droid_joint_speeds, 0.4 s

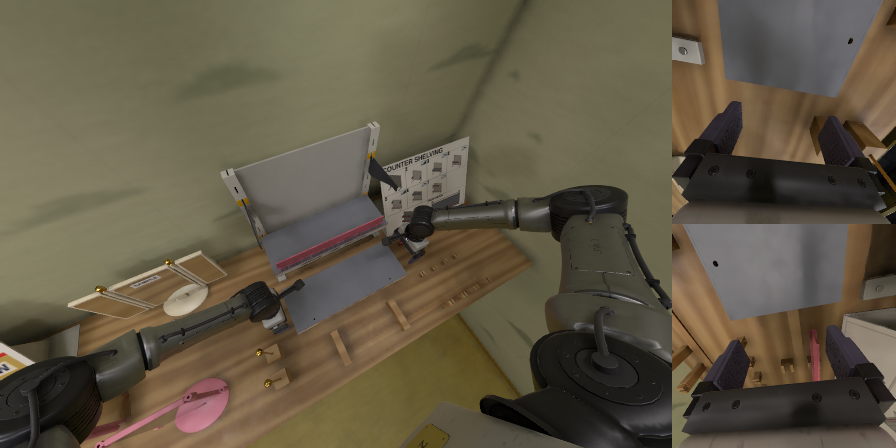R joints 47 74 -88 102 71 -52 -49, 367 -451 98, 1 6 -100, 99 -14 0, 94. L joints 76 15 -121 94 72 -53 -11, 431 30 98, -1 -7 -100, -99 14 0, 94. Torso joints 483. Head -35 58. Camera 216 -40 838, 43 -30 -85, -57 -82 0

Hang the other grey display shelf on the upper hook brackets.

[-0.03, -0.04, -0.01, -0.06, -0.01, 0.04, -0.01, 0.00, -0.05, -0.02, -0.01, -0.06, -0.02, 0.02, -0.02, 0.00, 0.000, 0.00, 0.00]
